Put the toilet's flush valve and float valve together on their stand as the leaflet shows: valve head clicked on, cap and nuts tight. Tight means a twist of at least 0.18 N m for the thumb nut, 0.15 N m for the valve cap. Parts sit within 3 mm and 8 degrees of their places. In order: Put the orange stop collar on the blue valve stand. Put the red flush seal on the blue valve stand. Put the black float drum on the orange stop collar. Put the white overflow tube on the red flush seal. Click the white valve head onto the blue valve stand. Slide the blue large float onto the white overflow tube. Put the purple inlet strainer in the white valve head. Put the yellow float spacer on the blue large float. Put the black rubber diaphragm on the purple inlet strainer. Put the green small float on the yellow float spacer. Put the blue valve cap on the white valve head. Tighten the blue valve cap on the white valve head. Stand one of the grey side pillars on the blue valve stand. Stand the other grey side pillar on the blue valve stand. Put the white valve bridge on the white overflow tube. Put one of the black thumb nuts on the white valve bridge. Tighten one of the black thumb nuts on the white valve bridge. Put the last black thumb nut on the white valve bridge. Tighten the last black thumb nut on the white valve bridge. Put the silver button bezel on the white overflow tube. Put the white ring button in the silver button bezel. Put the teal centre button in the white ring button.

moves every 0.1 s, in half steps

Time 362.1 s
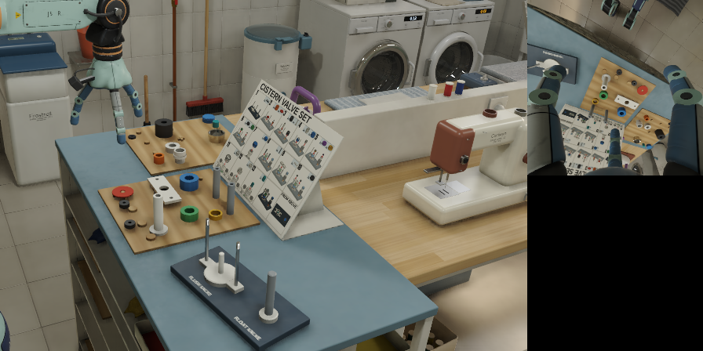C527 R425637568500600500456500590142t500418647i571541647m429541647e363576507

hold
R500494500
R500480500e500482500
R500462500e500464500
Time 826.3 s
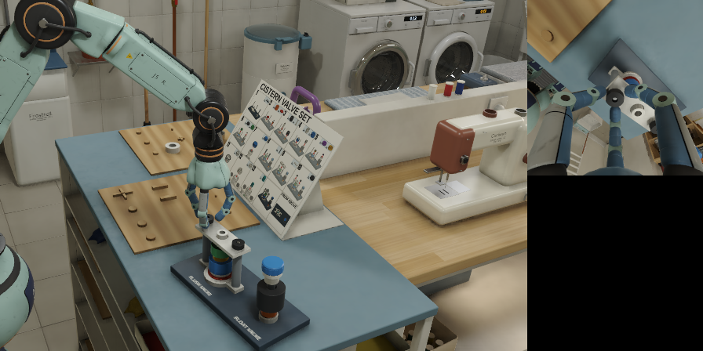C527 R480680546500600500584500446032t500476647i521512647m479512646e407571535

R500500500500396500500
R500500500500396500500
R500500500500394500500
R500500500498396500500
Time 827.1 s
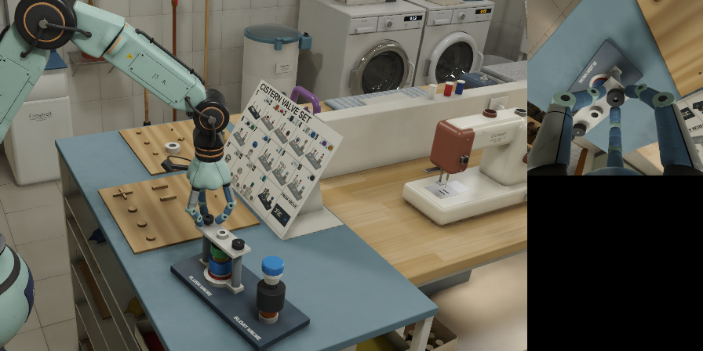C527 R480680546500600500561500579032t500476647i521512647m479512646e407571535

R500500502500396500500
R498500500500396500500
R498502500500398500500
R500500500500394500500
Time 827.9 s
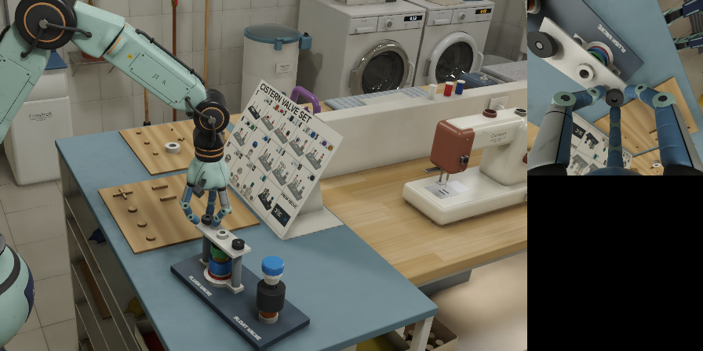C527 R480680545500600500417500556032t500476647i521512647m479512646e407571535

R498500500500432500500
R500500500500450498500
R500500500500466498500
R500500500500478500500
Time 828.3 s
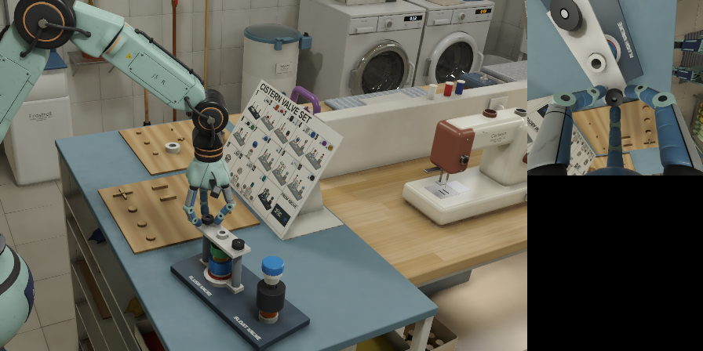C527 R480680545500600500403500524032t500476647i521512647m479512646e407571535

R500500500500488500500
R500500500500494500500
hold
hold
Rt500505500i495497500m504498500
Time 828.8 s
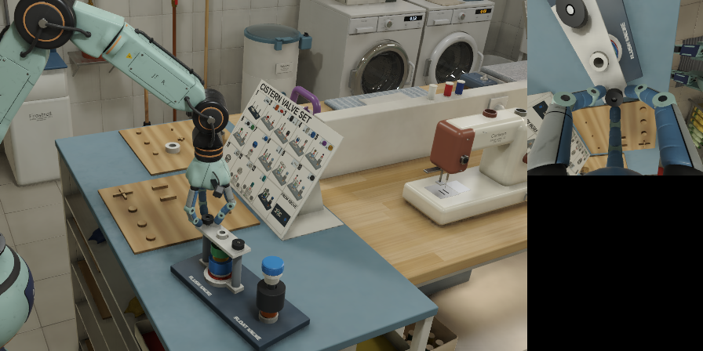C527 R480680545500600500402500520032t500476647i521512647m479512646e407571535

hold
Rt500505500i495497500m504497500
Rt500499499i495497499m504497500
Rt500502499i498499499m500499500
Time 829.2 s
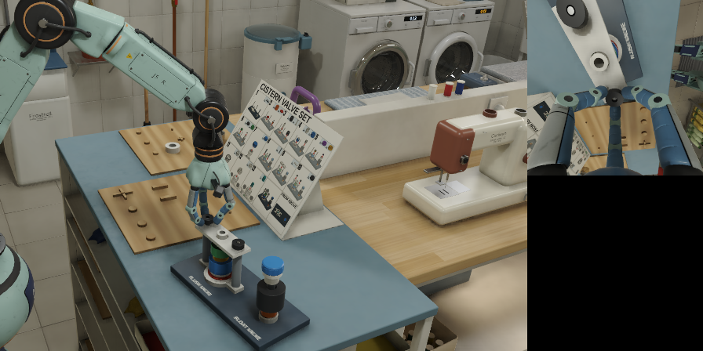C527 R480680545500600500402500520024t500479647i516510647m483510647e407571535

Rt500507498i494496497m505497498
Rt500512496i489494494m510495495
Rt500514494i486492492m514493492
hold
Rm513493493
Rt500512495
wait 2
R500500500500504500500
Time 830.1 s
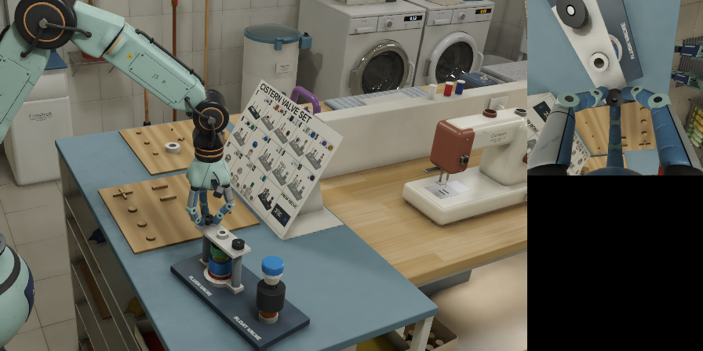C527 R480680545500600500402500521021t500480647i516509646m484509646e407571535

R500500500500514500500
R498500502500526500500
R498502502500540500500
R500502500500554500500
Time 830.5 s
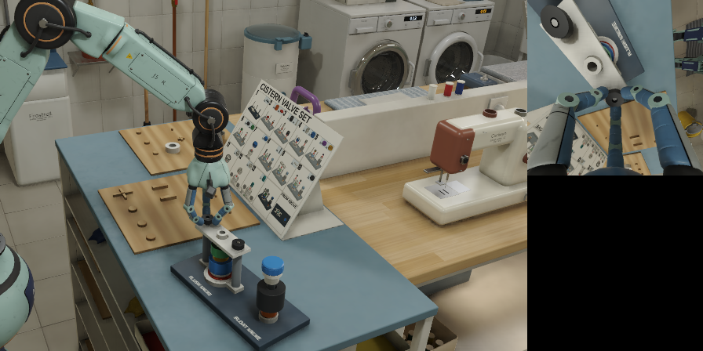C527 R480680545501600500410501543021t500480647i516508646m484510646e407571535

R500502500500568500500
R500502500500580500500i486493493m511491494
R500502500500590502500
R500502500500598502500
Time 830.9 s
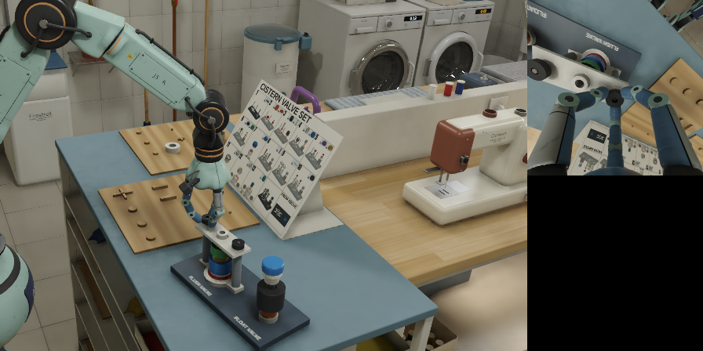C527 R480680546500600500453500588021t500481647i516509646m484510646e407571535

R500502500500600500500
R498500500500602500500
R498502500500600500500
R500502500500602500500
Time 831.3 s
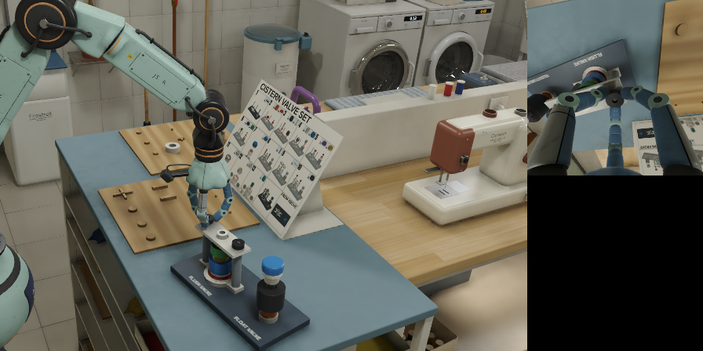C527 R480680546500600499527501596021t500481647i515509646m484510646e407571535

R500500500500602500500
R500500500500600500500
R500502500500600500500
R498502500500602500500
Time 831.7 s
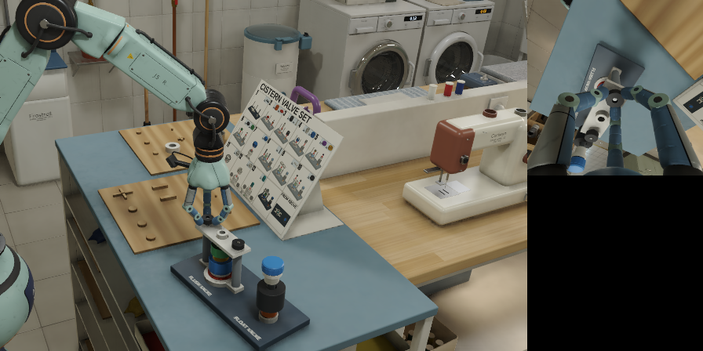C527 R480680546500600499586501552021t500481647i515509646m484510646e408571535

R498500500500602500500
R500502500500602500500
R500502500500602498500m513490493
R498500500500600498500
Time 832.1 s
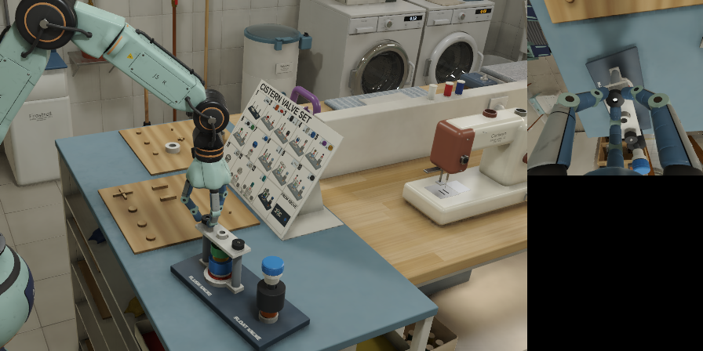C527 R480680546500600499597500477021t500481647i516509646m484510646e407571535

R498500500500602500500
R498502500502600500500
R498502500500600500500
R498500500500604500500
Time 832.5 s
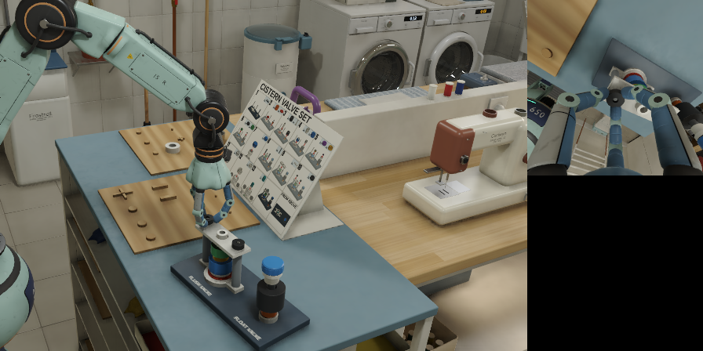C527 R480680546500600500555500416021t500481647i516509647m484510646e407571535

R498502500500600500500
R498502500500600500500i485493493m511490493
R498500500500602500500
R498500500500600500500
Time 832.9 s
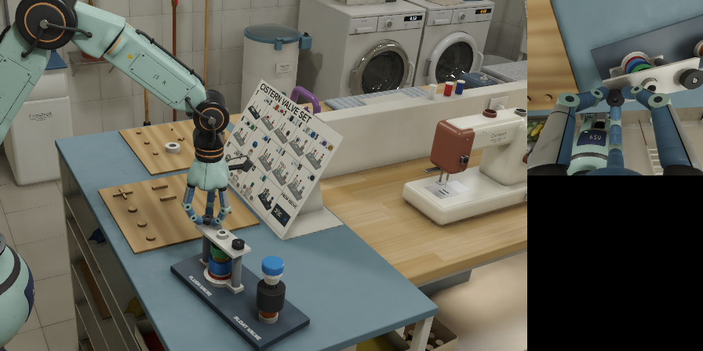C527 R480680546500600500482500402021t500481647i516509647m484510646e407571535

R498502500500600500500
R498502500500596500500
R498502500500586500500
R498502500500570500500
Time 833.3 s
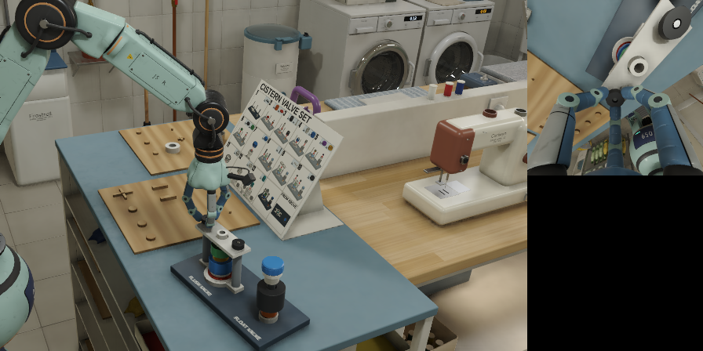C527 R480681545500600500424500436021t500481647i516509647m484510646e407571535

R498500500500556500500
R498502502500540500500
R498502502500524500500
R498500500500512500500
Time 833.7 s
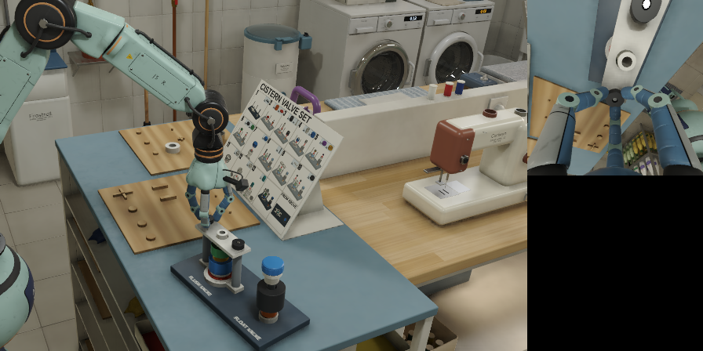C527 R480681545501600500410501457021t500481647i516509647m484509646e407571535

hold
R498502502500502502500
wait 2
R500500500500500500500
hold
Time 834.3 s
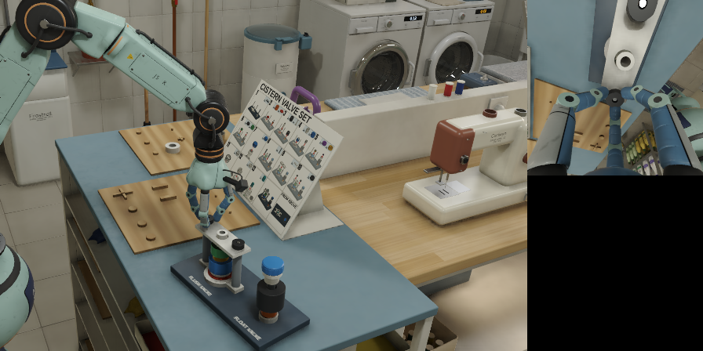C527 R480681545500600500408500460021t500481647i516509647m484509646e408571535

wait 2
Rt500508497i490496496m508494496
Rt500502499i498499499m502499499
Rt500498500i501501500m499501500
Rt500496500i503502500m497502500
Ri503502500m497501500
hold
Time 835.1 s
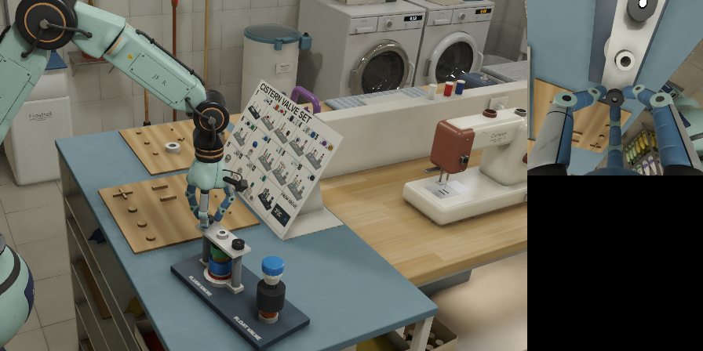C527 R480681545500600500408500460027t500477647i518510647m482511646e408572535

Ri502501500
hold
R500500500500498500500
R500500500500490500500
R500500500500480500500
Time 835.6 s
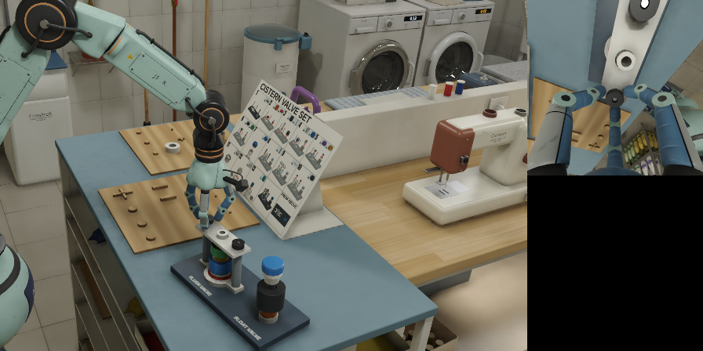C527 R480681545500600500410500457031t500476647i520512647m480511646e408572535

R500500500500472500500
R500500500500462500500
R500498498500448500500
R500498498500432500500
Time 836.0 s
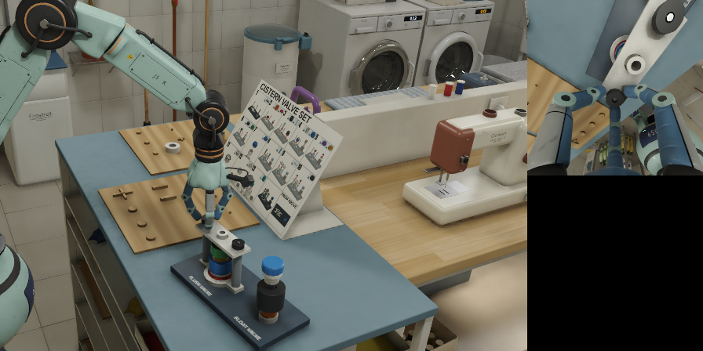C527 R480681545500600500423500437031t500476647i520512647m480511646e408571535

R500500500500414500500
R500500500500400500500
R500500500500398500500
R500500500500396500500
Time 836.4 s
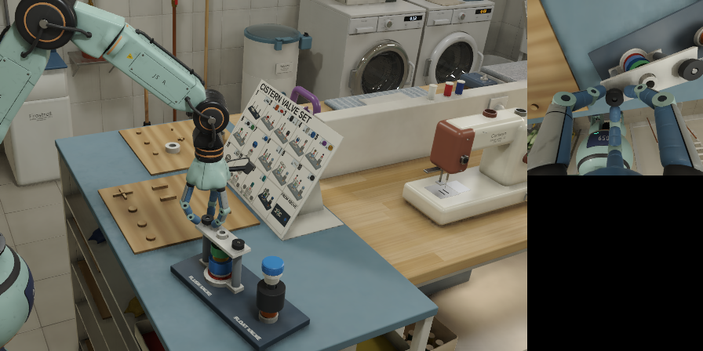C527 R480680545500600500488500401031t500476647i520512647m480511646e407571535

R500500500500396500500
R500500500500396500500
R500500500500396500500
R500500500500398500500
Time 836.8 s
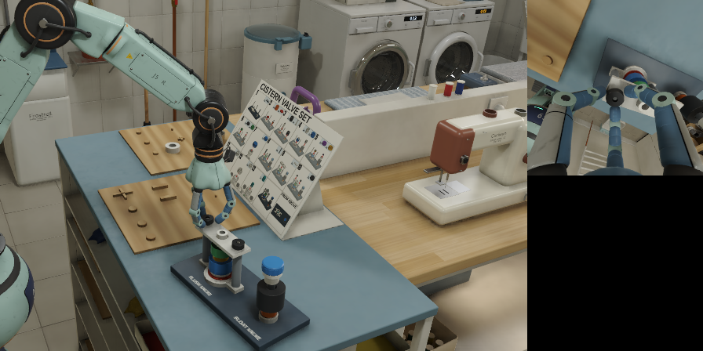C527 R480680546500600500562500421031t500476647i520512647m480511646e407571535

R500500500500394502500
R500500500500396502500
R500500500500398500500
R500500498500396500500
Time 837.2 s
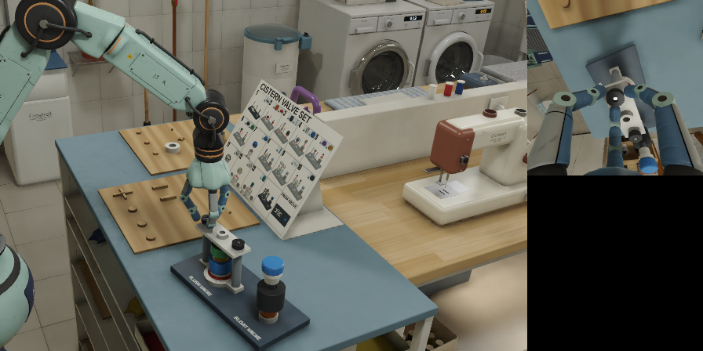C527 R480680546500600500599500489031t500476647i520512647m480511646e407571535

R500500500500398500500
R500500500500398500500
R500498500500394500500
R500498500500396500500
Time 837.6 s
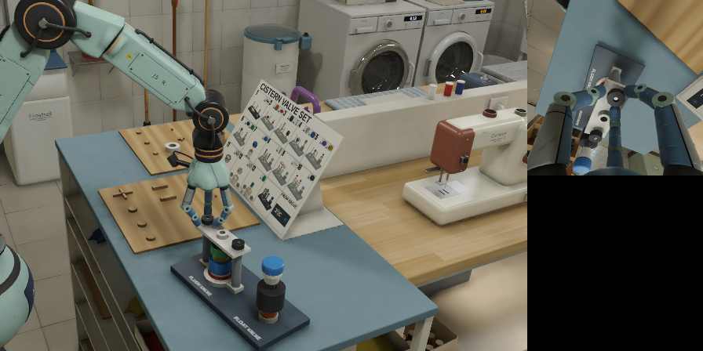C527 R480680546500600500578500562031t500476647i520512647m480511646e407571534

R500500502500396500500
R500502502500396500500
R500502500500394500500
R500500498500396500500
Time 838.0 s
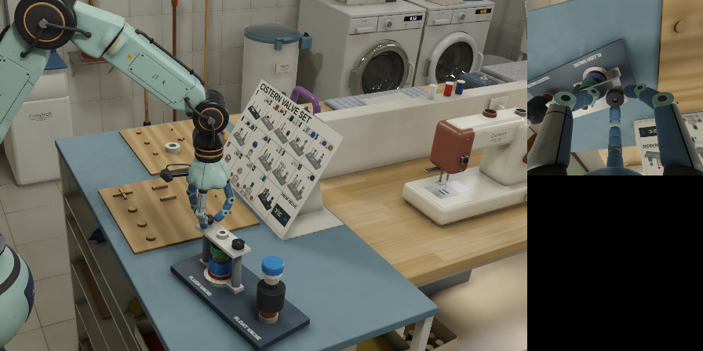C527 R480680546500600500510500599031t500476647i520512647m480511646e407571534

R500500500498396500500
R500500500498398500500
R500502500500398500500
R500502500500402500500
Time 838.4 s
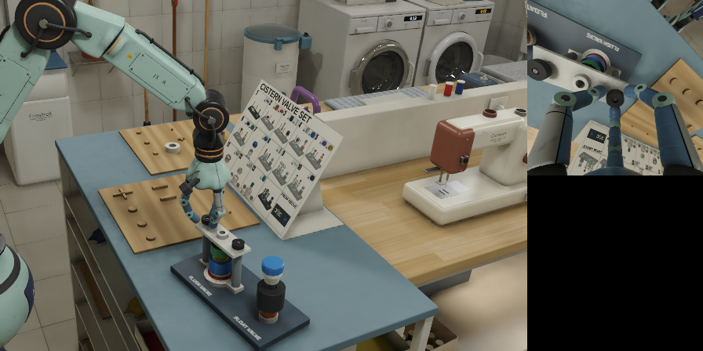C527 R480680545500600500437500577031t500476647i520512647m480511646e407571535

R500500500500414500500
R500500500500430500500
R500500500500448500500
R500500500500462500500
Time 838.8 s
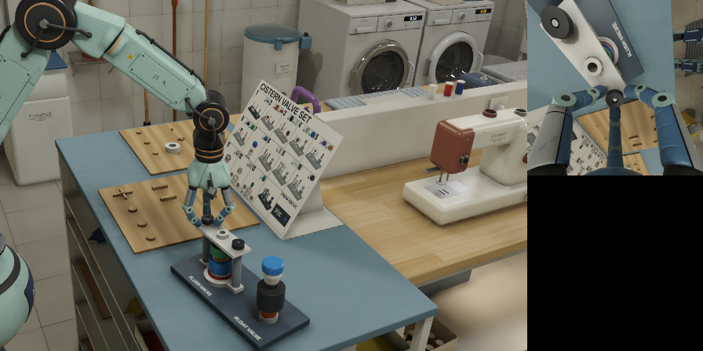C527 R480681545500600500406500534031t500476647i520512647m480511646e408571535

R500500500500474500500
R500500500500484500500
hold
hold
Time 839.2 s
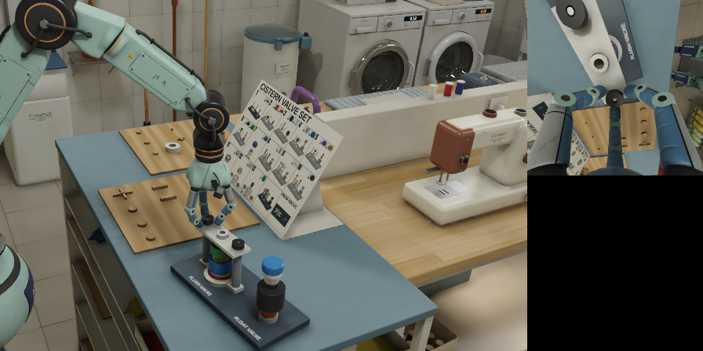C527 R480680545500600500402500520031t500476647i520512647m480511646e408571535

Rt500503500i497499500m501500501
Rt500506500i495497500m504498501
Rm504498500
Ri495497500m505497500
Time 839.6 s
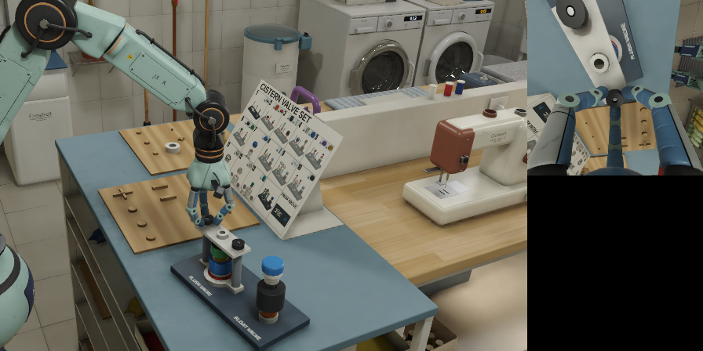C527 R480680545500600500402500520024t500480648i517510647m482511648e408571535

Ri498499499m503498499
Rt500507497i493496496m508495496
Rt500511495i488493493m513493493
Rt500513494i486492492m515491492
Rt500512495i487492493m514492493
Rt500508496i491494495m511494495
R500500500500506500500
R500500500500516500500
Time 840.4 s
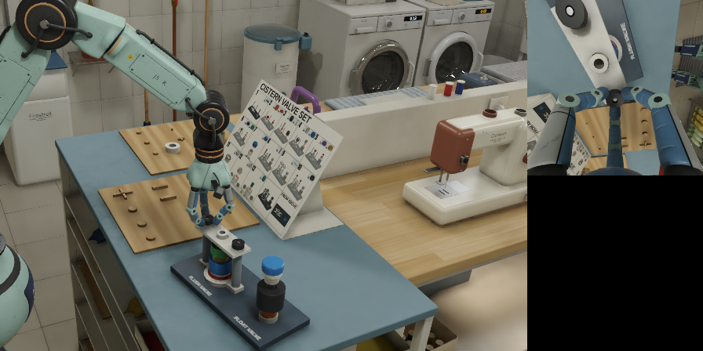C527 R480681545500600500402500522022t500481647i516509646m483510647e408572535

R500500498500530500500
R498500498500544500500
R498502500500558500500
R500502500500570500500t500510496i488494494m512493494
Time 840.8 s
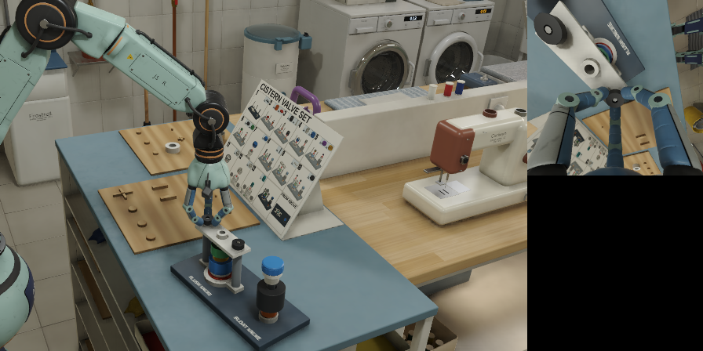C527 R480681545500600500414500552022t500481646i516509646m483510647e408571535

R500502498500584500500t500511495i487493493m513492493
R500502498500594500500t500512495i486493493m514491493
R500502500500598500500i486492493
R500502500500600500500
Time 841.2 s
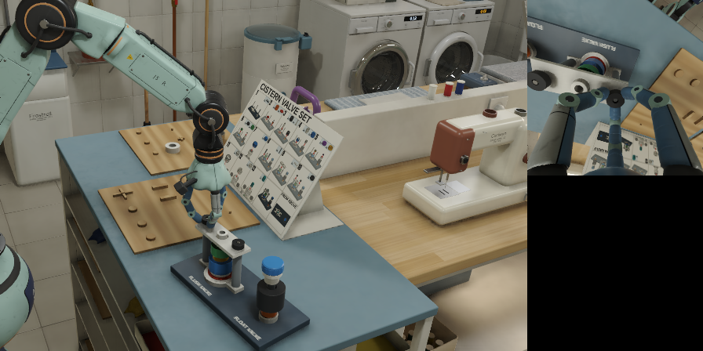C527 R480681545501600500466500594021t500482646i516509646m483510647e408572535

R500502500500602500500
R500500500500600500500
R500500500500602500500
R500502498500602500500
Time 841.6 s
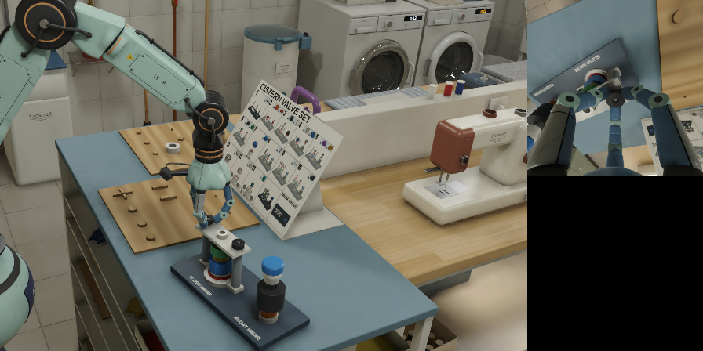C527 R480681546501600500541500591021t500482646i516509646m484510647e408571535

R500502498500600500500
R500502500500600500500
R500502500502602500500
R500502498502602500500
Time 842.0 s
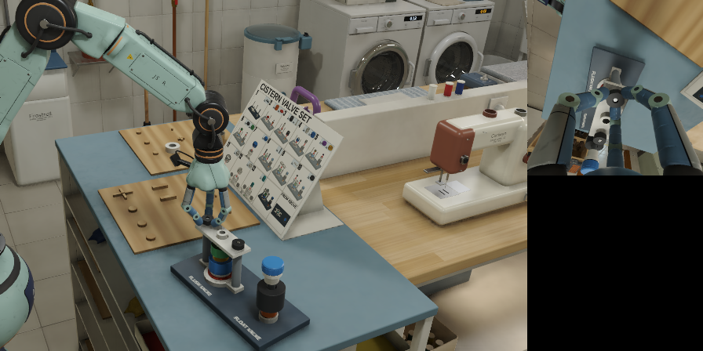C527 R480681546500600500593500538021t500482646i516509646m484510647e408572535

R500500498500602500500
R500500500500602500500
R500502500500600500500
R500502498500600500500
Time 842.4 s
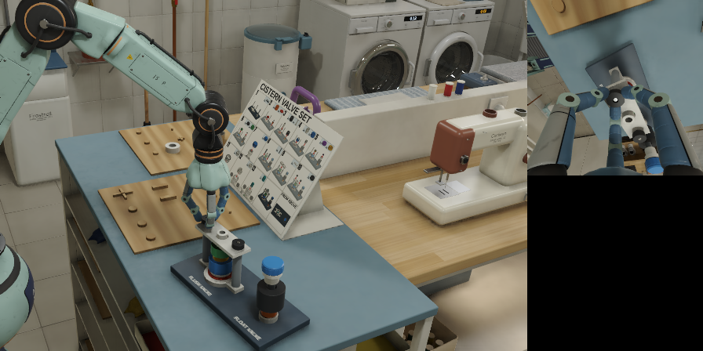C527 R480681546500600500593500463021t500482646i517509646m484510647e408572535

R500502498500602500500
R500500498500602500500i484494492
R500500498500602500500
R500502498500600500500
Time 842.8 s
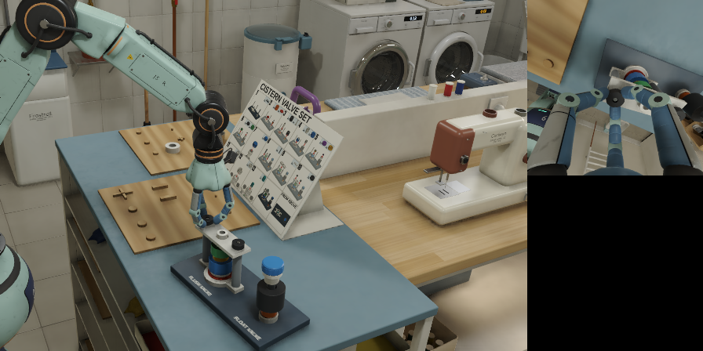C527 R480681546500600500550500413021t500481647i517509646m484509647e408572535

R500502498500602500500
R500502498500600500500
R500502498500600500500
R500502498500600500500
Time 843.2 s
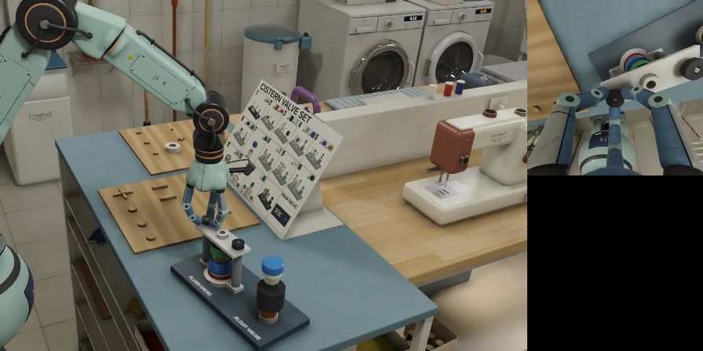C527 R480681546500600500467500405021t500481647i516509646m484509647e408572535

R500500498500594500500
R500502498500584500500
R500502498500566500500
R498500498500550500500i486492493m514493493
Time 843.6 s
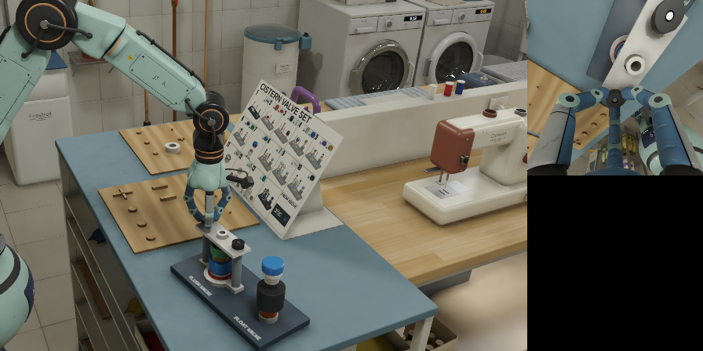C527 R480681545500600501418501443021t500481647i516509646m483509647e408572535

R498502498500534500500
R500502498500522500500
R500500498498510502500
hold
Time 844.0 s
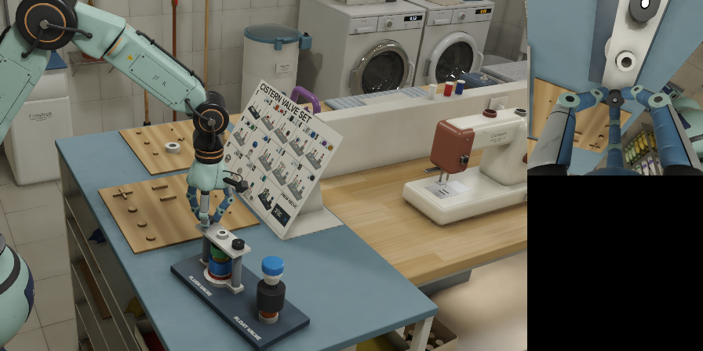C527 R480681545500600501409501459021t500481647i516509646m483509647e408572535

R498502498500500500500
hold
R500500500
hold
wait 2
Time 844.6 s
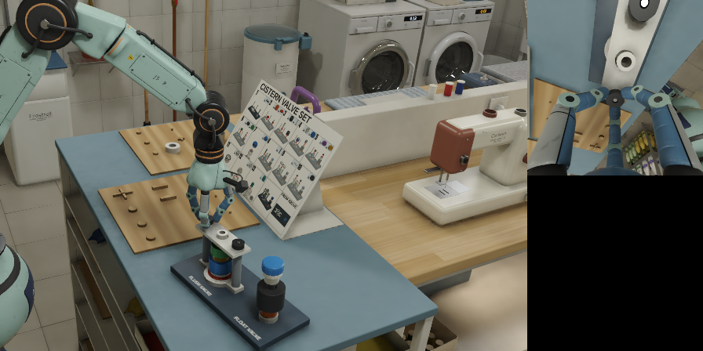C527 R480681545500600500409500459021t500481647i516509646m483509647e408572535

hold
Rt500506498i493496497m507496497
Rt500499500i499500500m501500500
Rt500498500i502501500m498501500
Rt500496500i503502500m497502500
Ri503502500m497502500
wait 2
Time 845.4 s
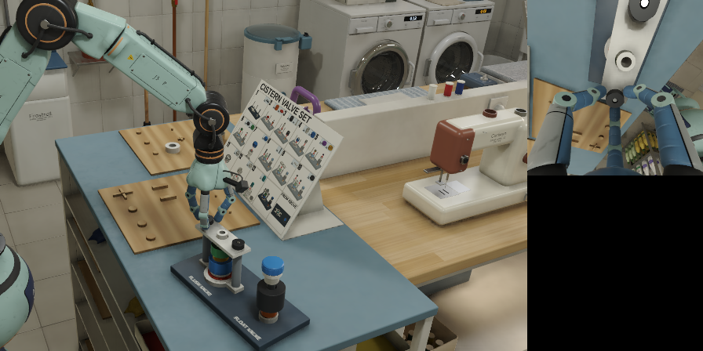C527 R480681545500600500409500459030t500477647i520511647m479511647e408572535

hold
R500500498500496500500
R500498498500488500500
R500498500500480500500
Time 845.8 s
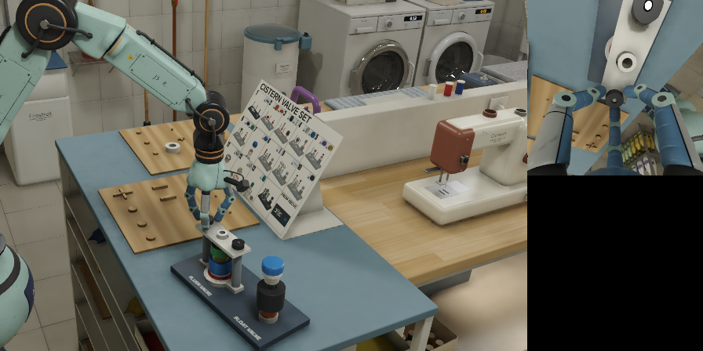C527 R480681545500600500411500454031t500477647i520512647m479512647e408572535

R500498500500470500500
R500500500500458500500
R500500500500442500500
R500500502500426500500
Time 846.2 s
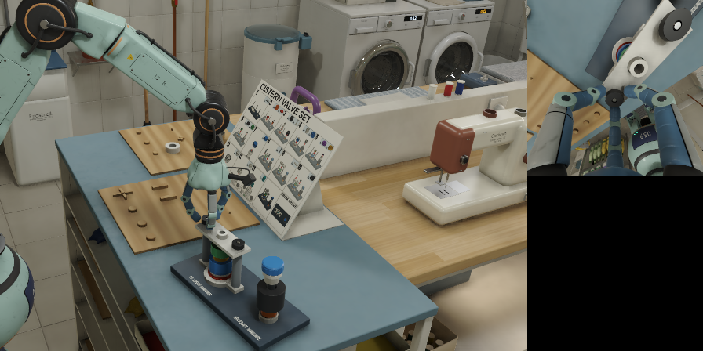C527 R480681545500600500434500425031t500477647i520512647m479512647e408572535

R500500500500410500500
R500500500500398500500
R500500500500398500500i501500500
R500500500500396500500
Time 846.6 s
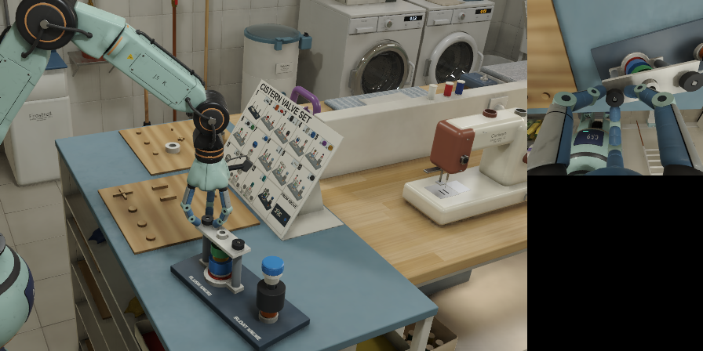C527 R480681546500600500503500400031t500477647i521512647m479512647e408572535

R498500500500396500500
R498500500500394500500
R500500498500394500500
R500500498500396500500
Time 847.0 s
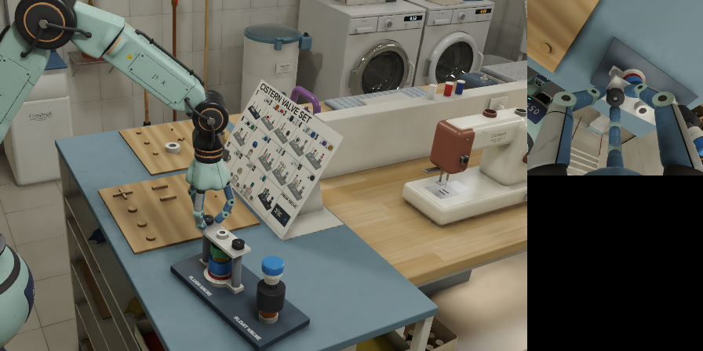C527 R480681545500600500574500432031t500477647i521512647m479512647e407571535

R500500500500398500500
R500500500500396500500
R500500502500394502500
R500500500500396502500
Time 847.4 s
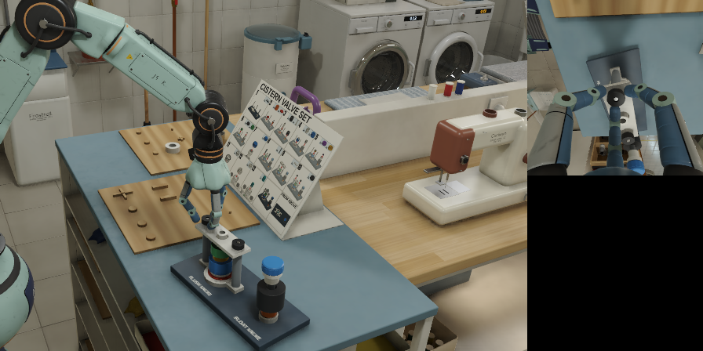C527 R480681546500600500600500494031t500477647i521512647m479512647e407571535

R500500500500396500500
R500500500500396500500
R500500500500394500500
R500500500500396500500
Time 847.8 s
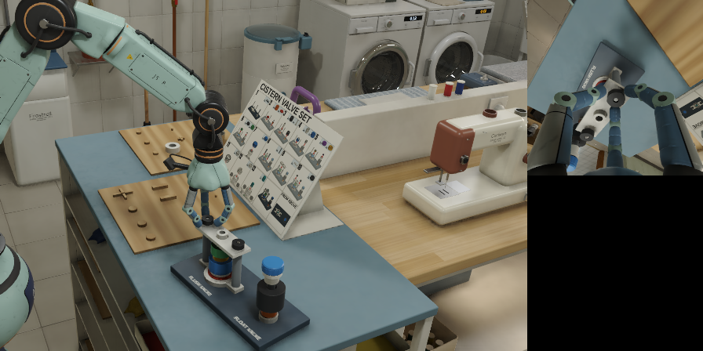C527 R480681546500600500567500574031t500477647i521512647m479512647e408571535

R500500500500398500500
R500500500500396500500
R500500500500396500500
R500500500500394500500
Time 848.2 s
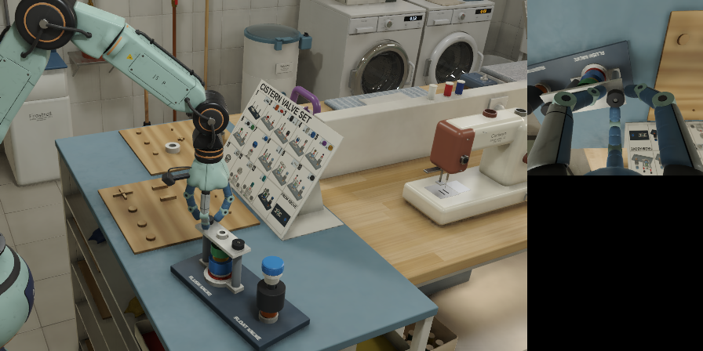C527 R480681545500600500495500600031t500477647i521512647m479512647e408571534

R500500502500396500500
R500500502500396500500
R500500500500396500500
R500500500500406500500
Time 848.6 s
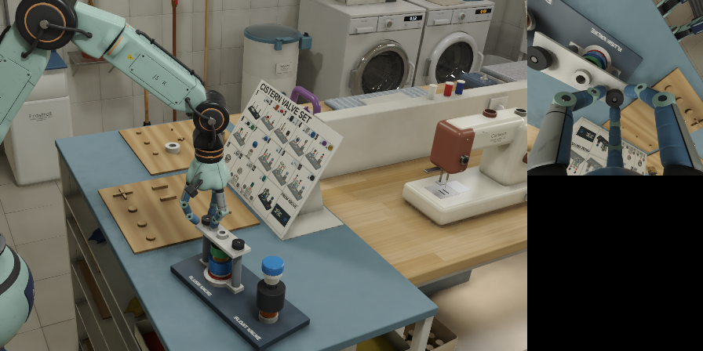C527 R480681545500600500426500567031t500477647i521512647m479512647e408572535

R500500498500418500500
R500500498500436500500
R500500500500452498500
R500500500500466498500
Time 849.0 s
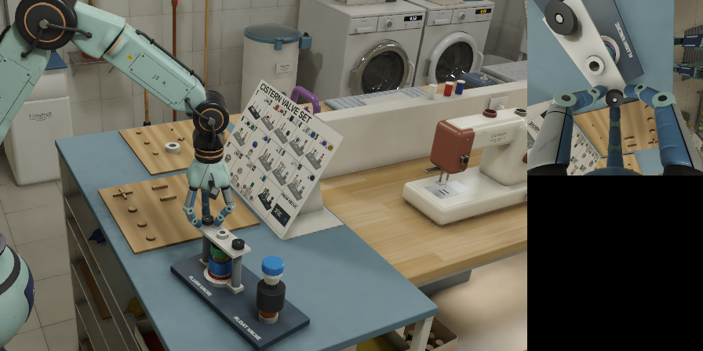C527 R480681545500600500405500531031t500477647i521512647m479512647e408571535

R502500500500478500500
R502502500500488500500
hold
hold
Rt500506500i495498500m506497500
